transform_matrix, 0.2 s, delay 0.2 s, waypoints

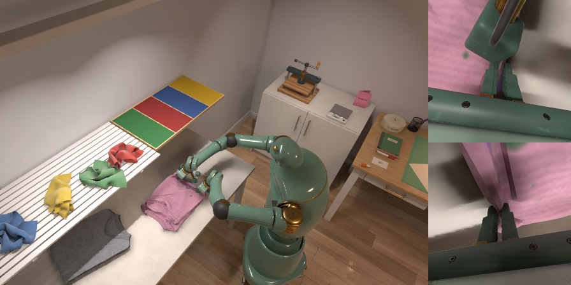R 695 -144 807, 41 -17 -90, 50 86 7, 8. L 563 -66 809, 45 -19 -87, -49 -87 -6, 9. Base. Camera 477 1022 2302, 2 -71 -70, -99 -10 8
right matrix: -0.762 0.500 0.410 0.695 0.477 0.863 -0.165 -0.144 -0.437 0.070 -0.897 0.807; gripper: 0.008
left matrix: 0.745 -0.495 0.447 0.563 -0.461 -0.867 -0.190 -0.066 0.482 -0.065 -0.874 0.809; gripper: 0.009
base: 0.000 0.000 0.000

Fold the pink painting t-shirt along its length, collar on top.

right matrix: -0.761 0.498 0.416 0.682 0.478 0.864 -0.159 -0.152 -0.439 0.078 -0.895 0.824; gripper: 0.006
left matrix: 0.747 -0.490 0.449 0.548 -0.460 -0.869 -0.184 -0.075 0.480 -0.069 -0.875 0.824; gripper: 0.007
